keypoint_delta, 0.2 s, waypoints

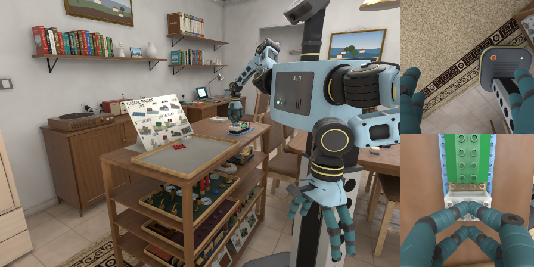R 225 332 1452, 1 100 0, 76 0 -65, 0, tips 19 -3 130, 19 6 130, -19 6 131, -19 -3 131. L 259 351 428, 0 100 0, -30 0 96, 112, tips 19 66 131, 19 -66 131, -19 -66 131, -19 66 131. Base. Camera 421, 0 27 96, 100 2 0

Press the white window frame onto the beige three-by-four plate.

R486485493496501498498501500t500521487i500468479m500469478r500531477 L500500500 B500500500
